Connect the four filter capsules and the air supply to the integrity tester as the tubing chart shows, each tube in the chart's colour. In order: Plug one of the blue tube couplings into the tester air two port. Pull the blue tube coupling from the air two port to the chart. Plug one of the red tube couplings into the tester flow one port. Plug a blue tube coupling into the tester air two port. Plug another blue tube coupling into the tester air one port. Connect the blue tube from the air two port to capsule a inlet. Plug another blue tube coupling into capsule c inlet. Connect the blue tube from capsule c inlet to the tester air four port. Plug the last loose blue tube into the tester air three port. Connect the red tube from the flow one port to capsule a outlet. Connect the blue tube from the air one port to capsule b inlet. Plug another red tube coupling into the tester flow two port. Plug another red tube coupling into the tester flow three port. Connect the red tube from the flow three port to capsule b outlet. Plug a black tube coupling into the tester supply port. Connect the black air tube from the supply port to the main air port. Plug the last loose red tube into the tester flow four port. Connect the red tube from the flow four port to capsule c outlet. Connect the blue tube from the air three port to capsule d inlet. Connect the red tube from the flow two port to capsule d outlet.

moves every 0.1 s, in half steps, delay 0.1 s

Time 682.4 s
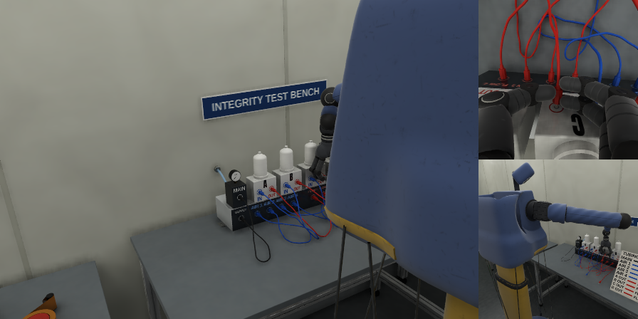C519 R581659652496600506412500452005t500485658i515511660m485514660e678538609

Rt500515491i500487493m500487493
Rt500517490i500486492m500485492
R498496498t500518488i500485491m500484491
hold
hold
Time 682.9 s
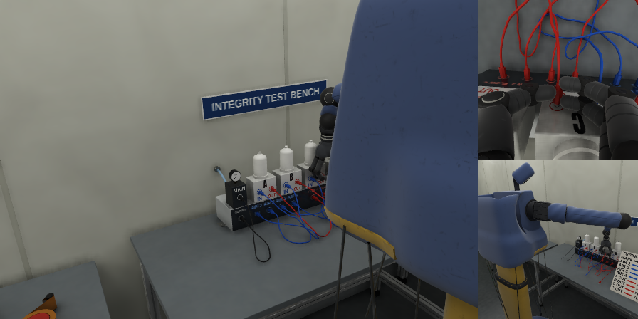C519 R580659652497600506412500452004t500485658i515510660m485514660e678538609

R496496502
R495496507
R493496509504500502500
R491496511506500503500
R489494513
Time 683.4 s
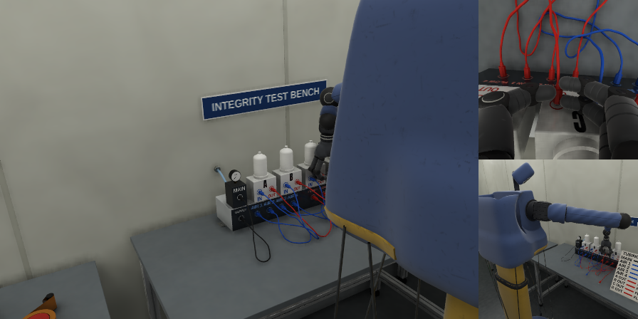C519 R580659653496600507412500452004t500485658i515510659m485514660e677538609

R489494513
R489494513
hold
hold
